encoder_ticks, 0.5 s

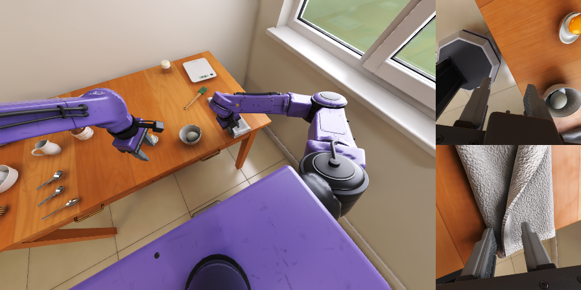R joints 65 59 99 113 19 125 12, 444 -297 796, -1 -34 -94, -2 -94 34, 36. L joints 142 20 44 115 -29 -68 134, 418 80 942, 0 0 -100, 81 -58 0, 47. Torso joints 692. Camera 108 -31 1389, 42 -23 -88, -47 -88 0
2791,2718,3169,3338,2259,3465,2182,36,3662,2276,2552,3352,1717,1279,3576,47,692

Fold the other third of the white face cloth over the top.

2813,2725,3259,3235,2355,3461,2218,33,3661,2274,2553,3350,1718,1279,3576,47,692
